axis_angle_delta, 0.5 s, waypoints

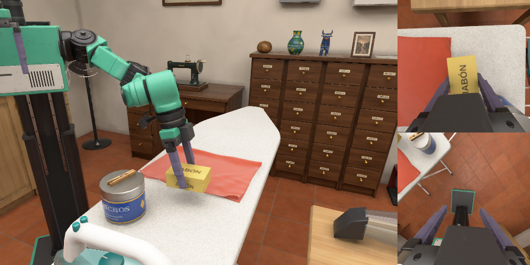R 331 6 1199, 0 0 -100, 0 -100 0, 80. L 586 396 952, 16 19 -97, 75 -66 -1, 59. Camera 1132 210 1309, -86 34 -38, 37 93 0

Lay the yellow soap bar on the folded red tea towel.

right position: -0.1 0.1 0.0; rotation: 0.15 -0.97 -0.20 0.1
left position: -11.1 7.4 -0.5; rotation: -0.95 0.21 -0.21 0.2; gripper: 4.9
